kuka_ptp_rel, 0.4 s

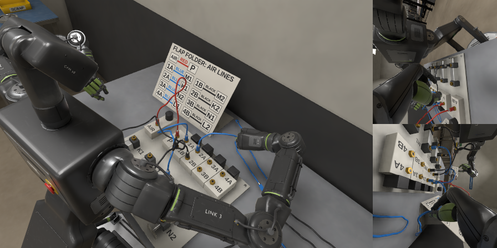R joints 48 62 -40 82 123 -80 -132, 504 -299 137, 58 42 -70, -59 81 0, 0, tips 15 39 126, 16 55 127, 7 45 63, -10 43 56, -22 42 51. L joints 89 87 -83 122 -38 82 51, 292 236 212, 31 -53 -79, 86 50 0, 13, tips 15 -27 124, 15 -67 125, 6 -44 74, -10 -41 66, -21 -39 60. Torso joints 418. Base. Camera -120 -462 826, 58 40 -71, 61 -79 6

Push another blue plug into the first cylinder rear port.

R: PTP_REL {A1 -7.01, A2 10.08, A3 2.29, A4 15.72, A5 -0.71, A6 17.07, A7 14.75}
L: PTP_REL {A1 0.01, A2 -0.08, A3 0.00, A4 -0.10, A5 0.01, A6 0.04, A7 0.01}
L: GRIP(12.6)
